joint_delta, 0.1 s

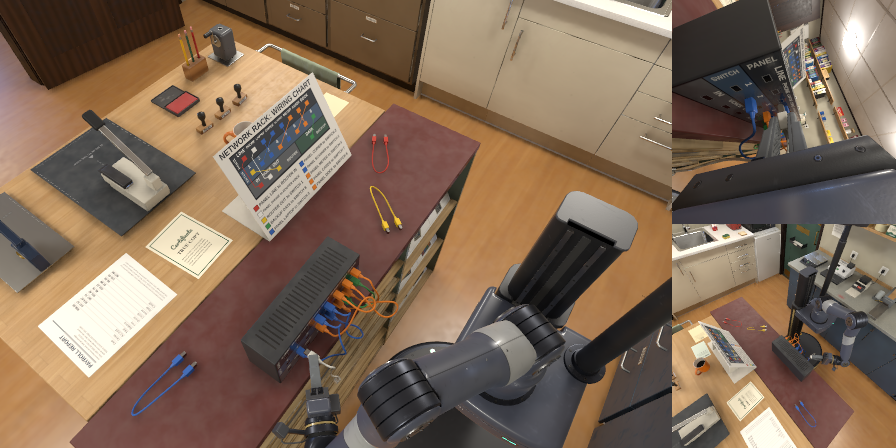R joints 25 67 87 110 -99 65, 301 -344 994, -73 -68 -1, -1 0 100, 13. Torso joints 583. Base. Camera 551 -113 2005, -47 -33 -82, -58 82 0

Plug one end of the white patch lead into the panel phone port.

R513504497488507499487 B500500500
